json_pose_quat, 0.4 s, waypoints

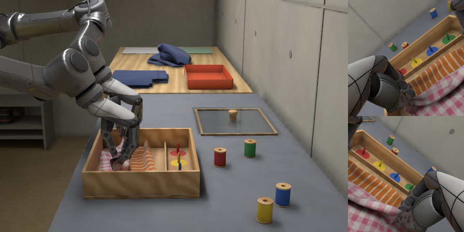R 589 -397 79, 0 0 -100, 100 1 0, 0, tips 17 39 134, 24 52 135, 7 51 135, -11 52 132. L 588 -224 81, 0 0 -100, -100 -1 0, 0, tips 17 -41 136, 25 -53 135, 7 -52 136, -11 -51 131. Base. Camera 693 -1438 480, 2 96 -28, 100 -2 0
{"right": {"position": [0.589, -0.397, 0.079], "rotation": [0.000, 0.702, 0.712, -0.001], "gripper": 0.000, "thumb": [0.017, 0.039, 0.134], "index": [0.024, 0.052, 0.135], "middle": [0.007, 0.051, 0.135], "ring": [-0.011, 0.052, 0.132]}, "left": {"position": [0.588, -0.224, 0.081], "rotation": [0.002, -0.710, 0.704, -0.001], "gripper": 0.000, "thumb": [0.017, -0.041, 0.136], "index": [0.025, -0.053, 0.135], "middle": [0.007, -0.052, 0.136], "ring": [-0.011, -0.051, 0.131]}, "base": [0.000, 0.000, 0.000]}

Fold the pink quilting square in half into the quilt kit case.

{"right": {"position": [0.628, -0.396, 0.038], "rotation": [0.003, 0.704, 0.710, 0.001], "thumb": [0.018, 0.054, 0.129], "index": [0.022, 0.042, 0.131], "middle": [0.006, 0.046, 0.132]}, "left": {"position": [0.628, -0.223, 0.040], "rotation": [0.002, -0.710, 0.704, -0.005], "thumb": [0.019, -0.064, 0.126], "index": [0.022, -0.041, 0.130], "middle": [0.006, -0.045, 0.132], "ring": [-0.011, -0.052, 0.132]}}
